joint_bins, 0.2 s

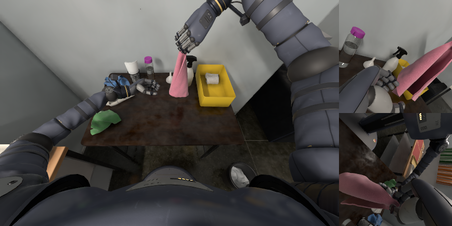R joints 92 28 -67 72 121 -91 -122, 579 -56 1064, 43 50 -75, -88 40 -24, 0, tips 17 44 122, 21 59 126, 4 54 124, -12 52 122, -28 54 110. L joints 38 47 -53 94 126 -28 9, 546 72 863, -20 -95 -26, -98 20 0, 36, tips 15 -21 125, 21 -72 126, 4 -72 125, -13 -73 122, -27 -75 109. Torso joints 603. Base. Head 0 57. Camera 120 0 1300, 54 0 -84, 0 -100 0

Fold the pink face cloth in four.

128 128 128 128 128 128 128 0 128 128 128 128 128 128 128 128 128 128 128 128 128 128 128 130 123 128 125 129 122 127 91 128 127 128 128 128 128 128 129 128 128 129 128 128 128 128 128 128 128 128 128 128
